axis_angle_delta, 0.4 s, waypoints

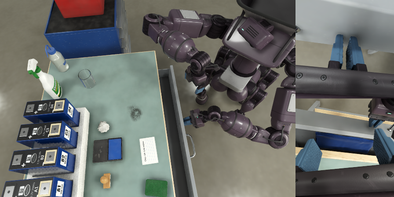R 626 -129 951, 0 0 -100, 42 91 0, 94. L 746 -69 740, 61 -62 -49, -71 -71 0, 10. Camera 1166 64 1763, -35 -35 -87, -64 76 -5

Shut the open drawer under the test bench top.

right position: 0.0 0.0 0.0; rotation: 0.81 0.58 0.05 0.1
left position: 5.7 -5.8 -0.3; rotation: -0.72 -0.70 0.00 7.8; gripper: 1.0
